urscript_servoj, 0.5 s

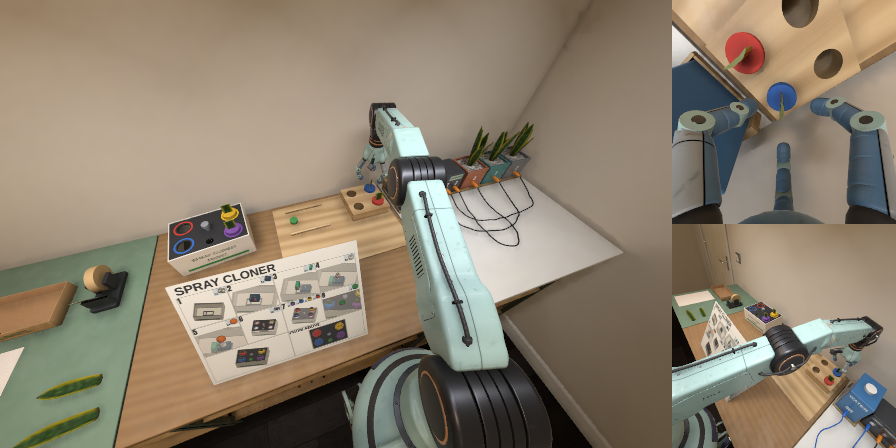R joints 15 67 28 1 76 -40, 707 -183 129, 9 -2 -100, 90 43 7, 66, tips 0 -41 146, 36 21 146, -36 20 146. Torso joints 322. Base. Head -18 50. Camera 42 185 709, 61 -20 -77, -31 -95 0
servoj([0.2547, 1.1684, 0.4973, 0.0213, 1.3229, -0.6990])
rq_move(136)
set_thumb([0.000, -0.041, 0.146])
set_index([0.036, 0.021, 0.146])
set_middle([-0.036, 0.020, 0.146])
set_torso([0.322])
set_base([0.000, 0.000, 0.0000])
set_head([-0.3156, 0.8731])

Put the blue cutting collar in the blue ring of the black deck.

servoj([0.2609, 1.1846, 0.4697, 0.0184, 1.3291, -0.7084])
set_index([0.035, 0.020, 0.146])
set_base([0.000, 0.000, -0.0001])
set_head([-0.3130, 0.8721])
